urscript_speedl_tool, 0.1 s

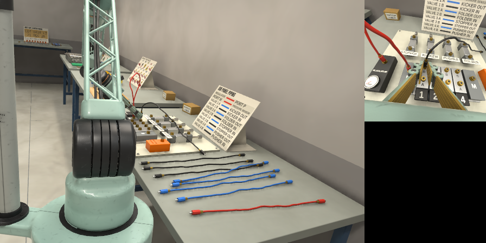R -191 438 1506, 66 67 32, 44 0 -90, 13. Base. Camera 534, 4 29 96, 99 -13 0

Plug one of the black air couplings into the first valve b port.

speedl(in_tool([-0.021, 0.000, 0.019, 0.00, 0.00, 0.00]), a=5)
rq_move(255)
set_base([0.000, 0.000, 0.00])
